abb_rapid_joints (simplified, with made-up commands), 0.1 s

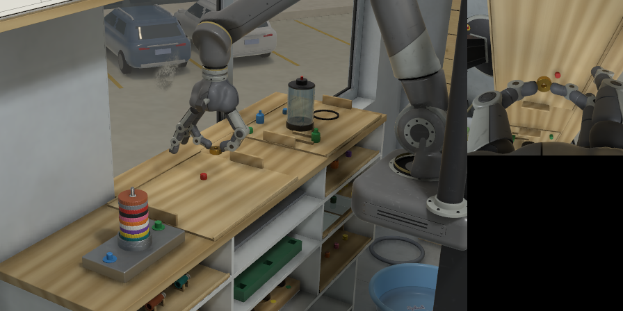R joints -7 16 16 110 -23 65 -4, 511 177 103, 0 0 -100, 98 21 0, 21, tips 0 -25 158, 30 95 176, 0 19 160, -30 99 175. Torso joints 663. Base. Camera -487 1555 812, 52 -76 -39, -82 -57 1
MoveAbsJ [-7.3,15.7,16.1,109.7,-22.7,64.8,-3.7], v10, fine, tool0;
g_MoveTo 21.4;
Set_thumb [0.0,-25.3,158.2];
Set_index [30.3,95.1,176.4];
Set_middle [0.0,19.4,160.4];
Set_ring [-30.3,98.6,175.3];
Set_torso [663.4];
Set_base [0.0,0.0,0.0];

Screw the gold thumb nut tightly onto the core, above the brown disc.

MoveAbsJ [-7.9,15.9,17.9,108.9,-23.7,65.8,-9.8], v150, fine, tool0;
g_MoveTo 7.0;
Set_thumb [0.0,-18.4,155.0];
Set_index [30.3,95.0,176.5];
Set_middle [0.0,8.5,155.3];
Set_ring [-30.3,99.2,174.8];
